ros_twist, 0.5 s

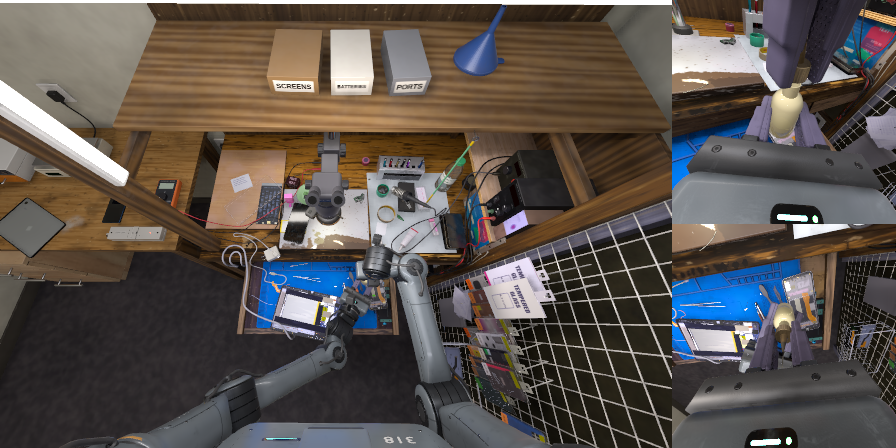R 355 -106 188, 0 0 -100, 3 -100 0, 22. L 359 -109 122, 84 -48 -26, -50 -87 0, 34. Base. Camera 216 0 1017, 36 0 -93, 1 -100 0

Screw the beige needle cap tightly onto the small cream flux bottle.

right_twist: {linear: {x: -0.001, y: 0.000, z: -0.025}, angular: {x: 0.00, y: 0.00, z: 0.00}}
right_gripper: {position: 0.000}
left_twist: {linear: {x: 0.000, y: 0.000, z: 0.000}, angular: {x: 0.00, y: 0.00, z: 0.00}}
left_gripper: {position: 0.000}
cmd_vel: {linear: {x: 0.000, y: 0.000}, angular: {z: 0.000}}
